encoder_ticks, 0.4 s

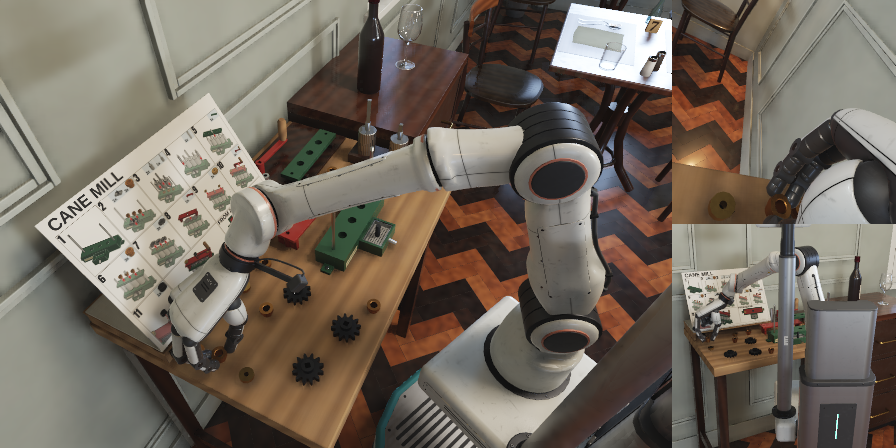R joints -44 14 103 28 49 -86, 406 494 42, 0 2 -100, -1 100 2, 18, tips 21 48 176, 34 87 178, 9 87 177, -14 59 80, -31 59 73. Torso joints 379. Camera -29 578 792, 53 -43 -73, -63 -78 0
1548,2213,3214,2372,2611,1075,18,21,48,176,34,87,178,9,87,177,-14,59,80,-31,59,73,379

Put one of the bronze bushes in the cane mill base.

1663,2153,3257,2363,2678,1001,3,22,64,171,33,79,176,8,80,174,-15,61,79,-31,59,72,379
